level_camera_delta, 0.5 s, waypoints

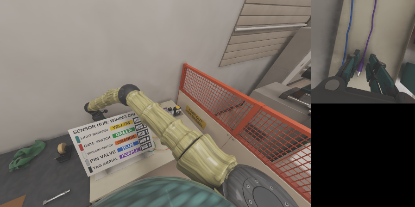R -473 784 619, 17 98 7, 38 0 -93, 27. Base. Camera 1676, 0 65 76, 100 0 0

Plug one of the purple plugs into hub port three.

R502508500500500500499 B500500500
